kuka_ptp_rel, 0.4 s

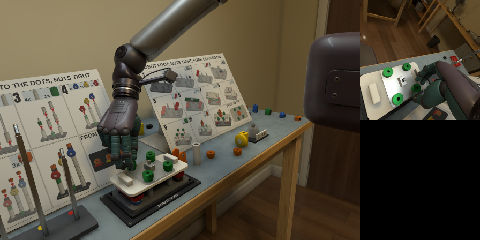R joints 22 80 51 80 -25 57 -107, 493 162 81, 0 -1 -100, -61 79 -1, 28, tips 15 25 124, 24 68 125, 6 68 125, -10 41 59, -22 41 53. Torso joints 866. Base. Camera 51 398 329, 71 -63 -31, -68 -74 -6

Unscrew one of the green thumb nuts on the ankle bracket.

PTP_REL {A1 0.11, A2 -10.50, A3 -9.92, A4 20.46, A5 13.53, A6 -44.58, A7 31.04}
GRIP(28.7)
SET_ring({ring_x 0.1, ring_y -1.3, ring_z 4.6})
SET_little({little_x 0.0, little_y -0.3, little_z 3.6})
